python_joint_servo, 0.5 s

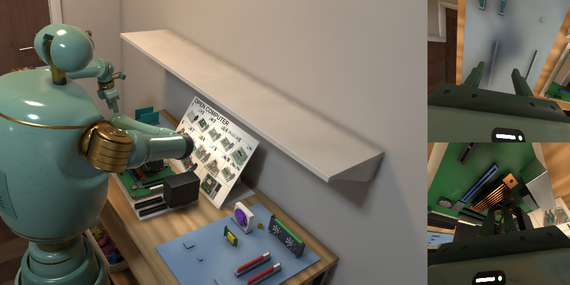R joints 77 1 -99 101 106 -140 20, 398 -3 62, 33 -34 -88, 71 70 0, 19. L joints 57 61 -47 112 105 -112 65, 487 325 147, 20 -4 -98, -23 -97 0, 60. Torso joints 299. Base. Camera -404 -942 964, 68 51 -53, 66 -75 11
right.servo_j([1.351, 0.017, -1.726, 1.758, 1.852, -2.446, 0.343])
right.gripper.move(0.019)
left.servo_j([0.999, 1.062, -0.819, 1.956, 1.826, -1.946, 1.130])
left.gripper.move(0.060)
torso.move(0.299)
base.move(0.000, 0.000, 0.000)

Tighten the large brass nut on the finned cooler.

right.servo_j([1.356, 0.015, -1.729, 1.761, 1.852, -2.445, 0.357])
right.gripper.move(0.034)
base.move(0.000, 0.000, 0.001)
